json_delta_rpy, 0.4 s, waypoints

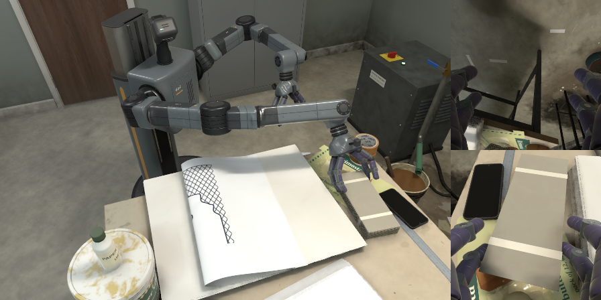R 902 -81 51, 55 -43 -72, -62 -79 0, 120, tips 22 -69 176, 22 69 176, -22 61 177, -22 -66 177. L 536 233 21, 24 -24 -94, 44 89 -12, 140, tips 22 80 176, 22 -80 176, -22 -80 176, -22 80 176. Camera 925 -1021 967, -38 64 -66, 88 47 -5

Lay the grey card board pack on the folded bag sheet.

{"right": {"position": {"x": 4.4, "y": -5.6, "z": -18.1}, "rotation": {"roll": 6.9, "pitch": 8.5, "yaw": -3.9}, "thumb": {"thumb_x": 0.0, "thumb_y": 0.2, "thumb_z": 0.0}, "index": {"index_x": 0.0, "index_y": -0.4, "index_z": 0.1}, "middle": {"middle_x": 0.0, "middle_y": -13.5, "middle_z": -0.5}, "ring": {"ring_x": 0.0, "ring_y": 16.8, "ring_z": 0.6}}, "left": {"position": {"x": 0.3, "y": -0.3, "z": -0.2}, "index": {"index_x": 0.0, "index_y": 0.5, "index_z": 0.2}, "middle": {"middle_x": 0.0, "middle_y": 0.5, "middle_z": 0.2}, "ring": {"ring_x": 0.0, "ring_y": -0.3, "ring_z": 0.1}}}
